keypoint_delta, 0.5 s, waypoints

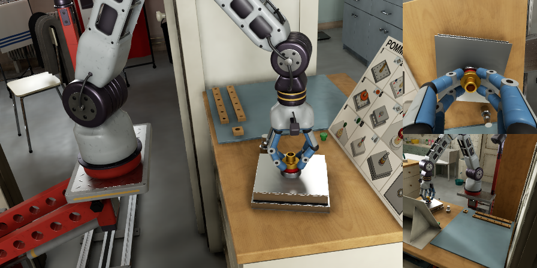R 152 518 773, 0 100 0, -100 0 9, 22, tips 19 -18 146, 18 20 147, -18 20 147, -18 -17 147. Base. Camera 600, -5 48 87, 99 11 0

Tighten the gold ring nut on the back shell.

R500500500504499537494499462t500492500i500508499m500509499r500490500 B500500500
